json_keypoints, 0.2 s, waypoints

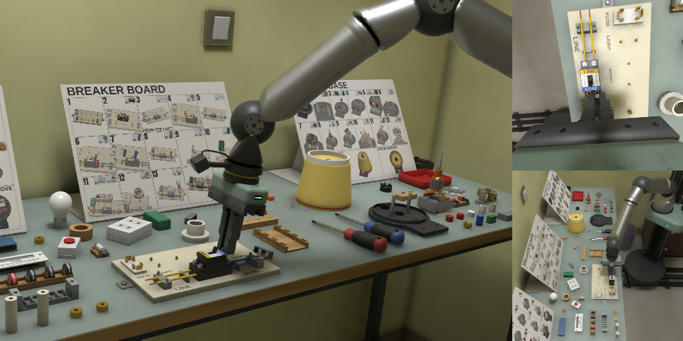R 695 40 56, 12 10 -99, 65 -76 0, 8. Camera 601 1122 500, 5 -96 -27, -99 -7 9
{"arm": {"points": [680.5, 28.3, 174.6, 685.6, 50.6, 56.0, 703.7, 29.3, 56.0]}}

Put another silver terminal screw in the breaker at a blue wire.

{"arm": {"points": [680.5, 29.7, 174.6, 686.4, 51.1, 56.0, 702.9, 31.6, 56.0]}}
